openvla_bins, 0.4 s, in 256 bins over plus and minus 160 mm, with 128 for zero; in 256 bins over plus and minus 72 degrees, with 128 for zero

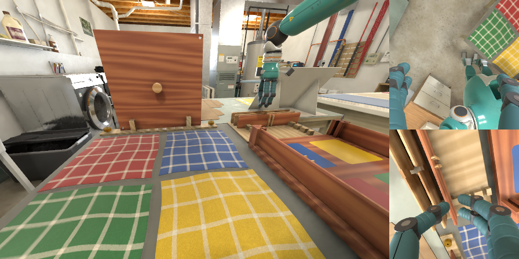R 279 -110 534, 0 91 41, -10 41 -91, 12, tips 0 -15 145, 12 14 147, -12 14 146. L -361 -187 -242, 0 91 42, 70 -30 65, 126, tips 0 75 145, 12 -74 147, -12 -74 147. Base. Head -46 25. Camera 254, 0 -91 -42

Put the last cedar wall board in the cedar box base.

151 133 150 129 108 119 26 128 128 128 128 128 128 128 128 128 128 128 128 128 128 128 255 128 128 128 128 128 128 128 128 128 128 128 128 128 128
